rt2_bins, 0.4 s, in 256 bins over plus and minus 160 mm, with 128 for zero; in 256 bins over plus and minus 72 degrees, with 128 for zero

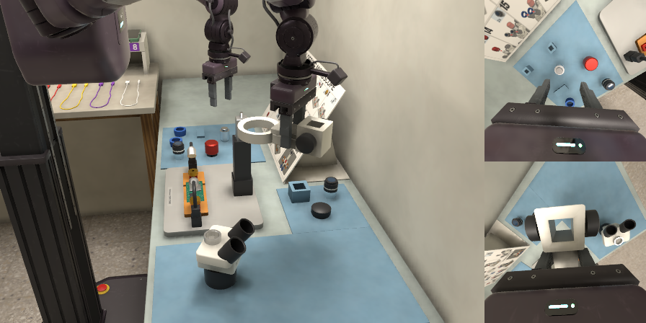R 466 -177 256, 0 0 -100, -62 -78 0, 44. L 359 315 154, 0 1 -100, -70 -71 0, 60. Base. Camera 269 -968 655, 10 86 -49, 99 -12 -1

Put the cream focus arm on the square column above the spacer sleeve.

0 93 174 139 128 128 155 196 128 128 128 128 128 128 116 128 128 128
